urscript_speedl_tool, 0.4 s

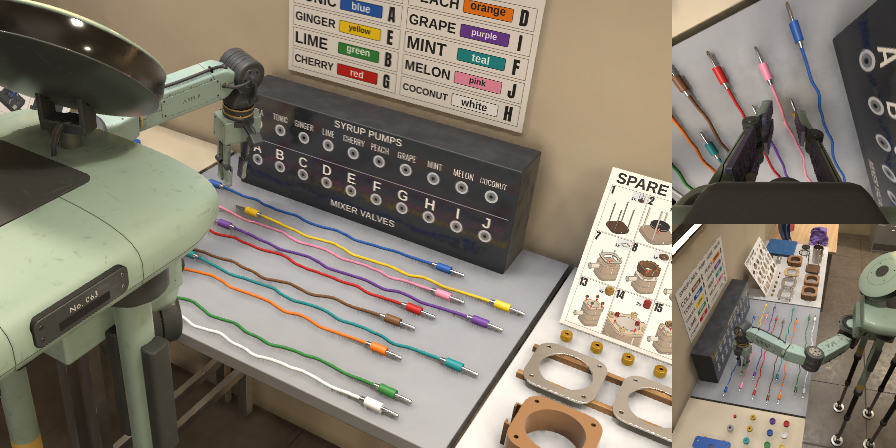R -183 820 1527, -10 99 13, 81 0 58, 28. Base. Camera 923, 2 52 85, 100 -4 0

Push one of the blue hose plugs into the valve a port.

speedl(in_tool([0.182, -0.006, 0.063, 0.07, 0.07, -0.43]), a=5)
rq_move(195)
set_base([0.000, 0.000, 0.000])
